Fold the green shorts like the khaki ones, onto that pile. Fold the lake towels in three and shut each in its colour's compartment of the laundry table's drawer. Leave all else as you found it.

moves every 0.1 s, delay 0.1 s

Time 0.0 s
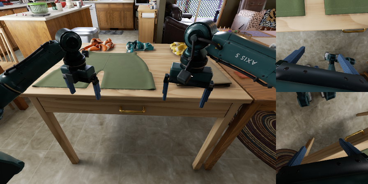C538 R538577335501600500405501530110e592539286 L446587355501600500596499471110e398562307 E518538

hold
R500499500 L500499500
R500495500e500495500 L500495500e500495500
R500490500e500489500 L500490500e500490500
R500485500e500485500 L500485500e500484500
R500481500e500482500 L500481500e500481500
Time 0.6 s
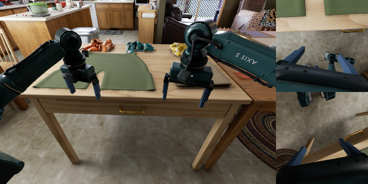C538 R538577335501600500405500530110e592539286 L446586355501600500596499471110e398562307 E518538

R500477500e500478500 L500477500e500478501
R500476500e499478500 L500476500e501480501
R500477500e499479500 L500478500e501480501
R500479500e500480500 L500480500e500480500
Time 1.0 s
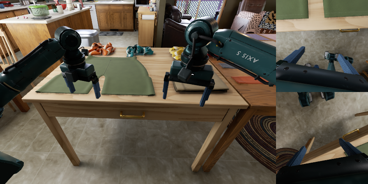C538 R538575335501600500405500530110e591538286 L446585355501600500596499471110e398562307 E518538

R500480500e500480500 L500480500e500480500
R500480500e500480500 L500479500e500480500
R500481500e500480500 L500480500e500481500
R500481500e500481500 L500481500e500481500
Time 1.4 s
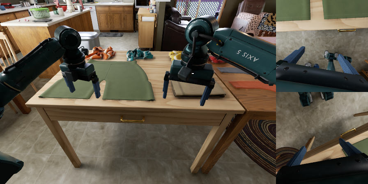C538 R538575335501600500405500530110e591537286 L446585355501600500596499471110e398561307 E518538

R500482500e500481500 L500482500e500481500
R500482500e500481500 L500482500e500481500
R500481500e500481500 L500481500e500481500
R500481500e500481500 L500481500e500481500
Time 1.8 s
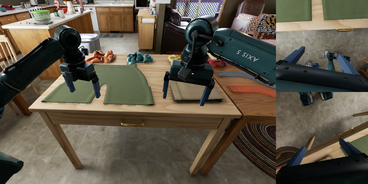C538 R538575335501600500405501530110e591537286 L446585355501600500596499471110e398560307 E518538

R500482500e500482500 L500482500e500481500
R500482500e500482500 L500482500e500481499
R500480500e500480500 L500480500e500480499
R500478500e500477500 L500478500e500478500
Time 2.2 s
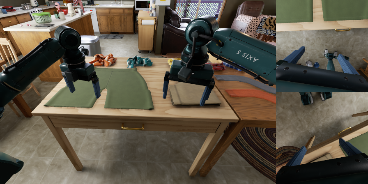C538 R538575335500600500405500530110e591539286 L446585355501600500596499471110e398562307 E518538

R500478500e500478500 L500478500e500478500
R500478500e500479500 L500478500e500478500
R500478500e500478500 L500478500e500478500
R500479500e500478500 L500479500e500479500
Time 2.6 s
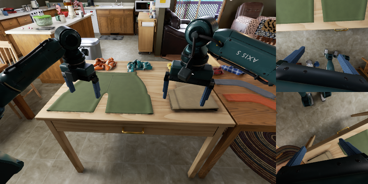C538 R538575335500600500405500530110e591539286 L446585355501600500596499471110e398562307 E518538

R500479500e500479500 L500479500e500479500
R500479500e500479500 L500480500e500479500
R500482500e500481500 L500482500e499480499
R500486500e501483500 L500486500e498482498
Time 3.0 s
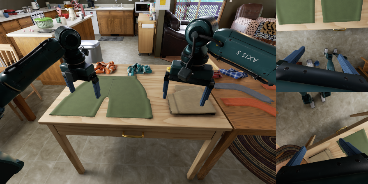C538 R538575335501600500405500530110e591539286 L446585355501600500596499471110e398562307 E518538

R500492500e501489500 L500491500e499488499
R500496500
hold
hold
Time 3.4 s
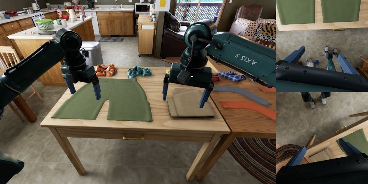C538 R538577335501600500405501530110e592539286 L446587355501600500596499471110e398562307 E518538

hold
hold
R509501493e510496495 L496500498
R518503485e524493486 L492501496
R525504480e529496482 L491501493e487491491
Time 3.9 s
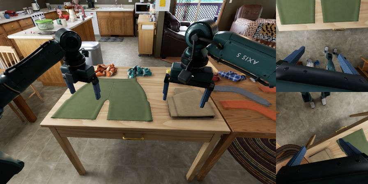C538 R539577334501600500405501530110e593539285 L446587355501600500596499471110e397562306 E518538

R527505478 L490502492e486490490
R530505476 L487502492e485489488
R532505474 L486502491e484487486
R535506471 L485502490e484488485
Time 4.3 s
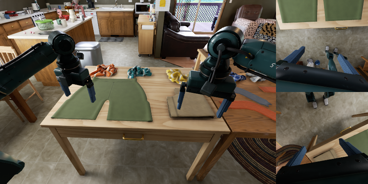C538 R552580324500600501405500530110e610539274 L440588351501600500596499471110e389557300 E518538

R537506470 L485502490
R538507469 L484503490
R540507468 L483503489
R541507466 L483503488
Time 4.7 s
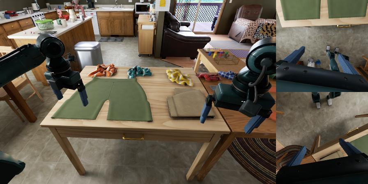C538 R566582313500600501405500530110e620541262 L434589348501600500596499471110e385554295 E518538

R542507465 L483503488
R543507465 L482503489
R543507466 L482503489
R543508466 L482504489
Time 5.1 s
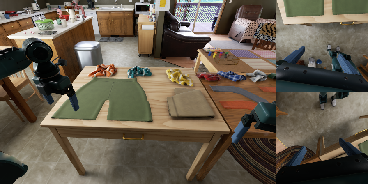C538 R585585298500600501405500530110e631544240 L427590343501600501596499471110e379548286 E518538

R542509466 L482504489
R541508466 L483503489
R541506467 L483503489
R540506468 L484504489
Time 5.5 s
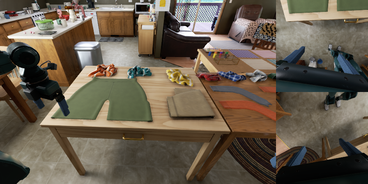C538 R603589283500600500405500530110e635544216 L419592338501600501596499471110e375540277 E518538

R538506469 L485503490
R536506471 L486503491
R534506473 L486502491
R531506475 L487502492
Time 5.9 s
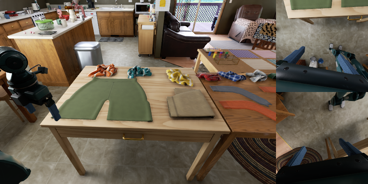C538 R620591270500600500405500530110e632541196 L413593333501600500596499471110e373533270 E518538

R528505477 L488502493
R525504480 L490502494
R521503483 L491501494
R513502490
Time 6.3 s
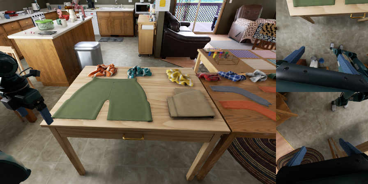C538 R632594260500600500405500530110e628539185 L408594330501600500596499471110e373528265 E518538

L498500499
hold
hold
hold
